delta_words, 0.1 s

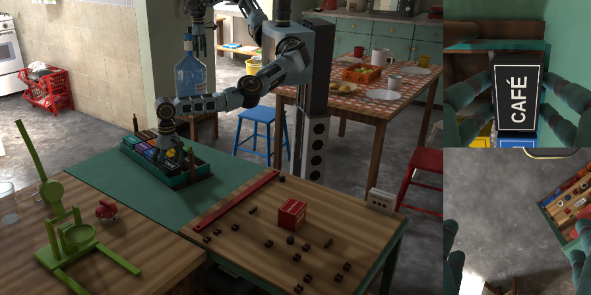R -118 474 1994, 0 100 0, 18 0 -98, 112, tips 19 -66 131, 19 66 131, -19 66 131, -19 -66 131. L -201 715 1282, 0 100 0, -77 0 -63, 45, tips 19 30 130, 19 -31 131, -19 -31 131, -19 30 130. Base. Camera 779, -1 45 89, 100 2 0

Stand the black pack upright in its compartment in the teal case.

R right 0 tipaway 0 L right 6 up 36 near 1 tipaway 0 open 4t500502500i500498500m500498500r500502500 B500500500
